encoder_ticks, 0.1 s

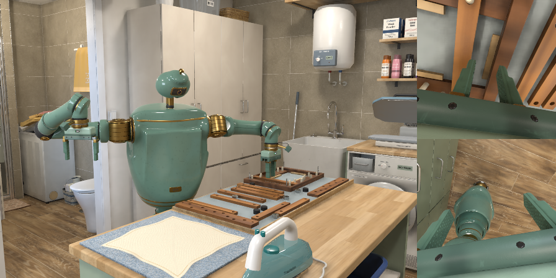R joints 99 102 -59 133 -126 146 -173, 267 -420 212, 0 0 -100, -50 -87 0, 110. L joints 122 106 -111 134 124 -115 95, 293 434 67, 1 0 -100, 47 -88 1, 34. Torso joints 289. Base. Camera 1829 -497 497, -92 37 -14, 37 93 0
3173,3209,1378,3566,611,3708,83,110,3431,3253,781,3573,3459,739,3132,34,289,0,0,2048

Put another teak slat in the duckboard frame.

3174,3209,1379,3567,612,3709,83,110,3413,3131,764,3596,3437,810,3234,34,289,0,0,2048
